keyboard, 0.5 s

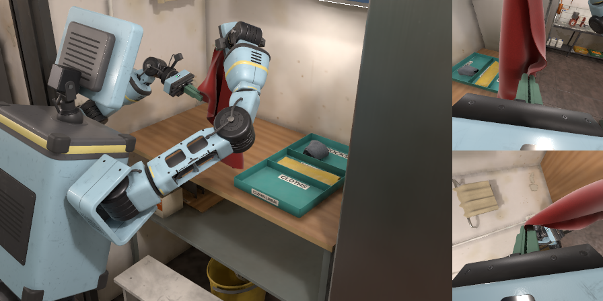R -21 444 1546, -38 38 84, 20 92 -33, 2. L -89 629 1569, 80 34 -50, -56 9 -83, 2. Base. Camera 969, 0 47 88, 100 0 0

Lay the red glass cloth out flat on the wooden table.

R> d2 f9 w2 e3 j5 x2 L> a20 r18 w29 i17 q8 j2 x2
